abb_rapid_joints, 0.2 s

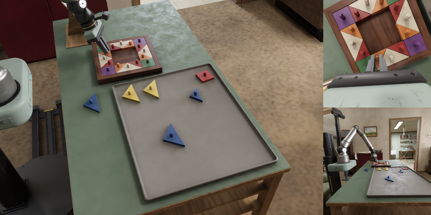R joints -56 33 -28 124 -8 14 64, 460 193 48, 32 -13 -94, -38 -93 0, 11. Torso joints 484. Base. Camera 394 -947 800, 18 68 -71, 95 -30 -5
MoveAbsJ [-56.5,32.9,-28.0,124.4,-8.4,14.3,64.1], vmax, fine, tool0;
g_MoveTo 10.9;
Set_torso [483.7];
Set_base [0.0,0.0,0.0];

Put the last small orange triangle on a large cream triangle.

MoveAbsJ [-56.4,33.1,-27.9,124.3,-8.4,14.2,64.1], vmax, fine, tool0;
g_MoveTo 27.9;
Set_base [0.0,-0.1,0.0];
